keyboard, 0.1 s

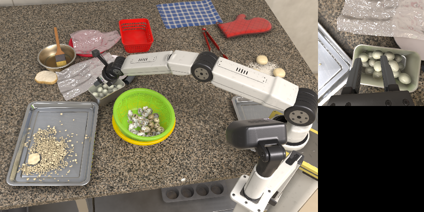R -198 1028 1012, -50 79 35, 57 0 82, 31. Camera 1134, 4 76 65, 100 -5 0

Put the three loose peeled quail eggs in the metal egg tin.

> d6 r17 s4 z37
